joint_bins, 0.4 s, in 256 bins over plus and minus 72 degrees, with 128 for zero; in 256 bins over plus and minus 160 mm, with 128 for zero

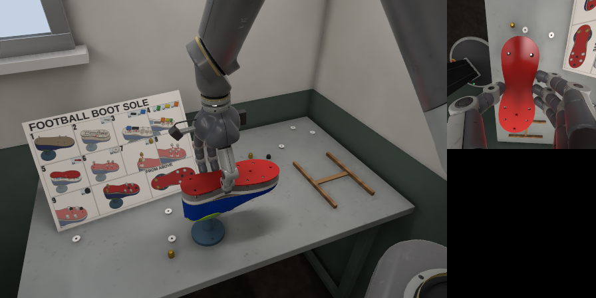R joints -2 28 -24 113 3 50 -12, 523 -156 191, -2 0 -100, 84 -54 -1, 53, tips 0 -44 175, 30 35 178, 0 32 178, -30 39 178. Torso joints 806. Base. Camera 190 271 656, 48 -65 -59, -81 -59 -2

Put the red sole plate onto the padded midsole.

129 130 129 128 130 126 128 63 128 128 128 128 128 128 128 128 128 128 128 128 128 128 128 128
